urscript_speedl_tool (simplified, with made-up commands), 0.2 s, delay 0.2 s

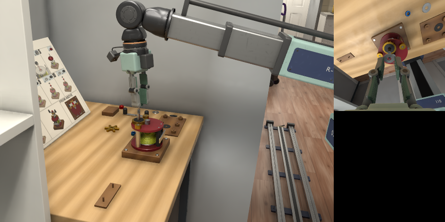R -60 311 871, 11 99 -9, 59 0 81, 23. Base. Camera 466, 2 36 93, 100 -4 0

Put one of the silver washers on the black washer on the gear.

speedl(in_tool([0.003, 0.000, 0.015, 0.00, 0.00, 0.00]), a=5)
rq_move(199)
set_base([0.000, 0.000, 0.00])
